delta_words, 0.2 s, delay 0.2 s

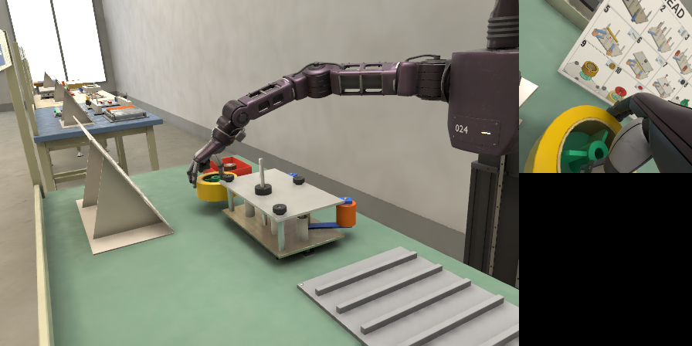R -166 365 1107, 0 100 0, -97 0 -24, 61, tips 15 4 105, 19 78 107, 4 77 105, -8 33 50, -18 33 45. Base. Camera 445, -2 30 95, 100 7 0

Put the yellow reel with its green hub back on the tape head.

R right 11 up 90 near 17 ccw 4 close 15t502555479i499476500m500468490r500501499l500501498
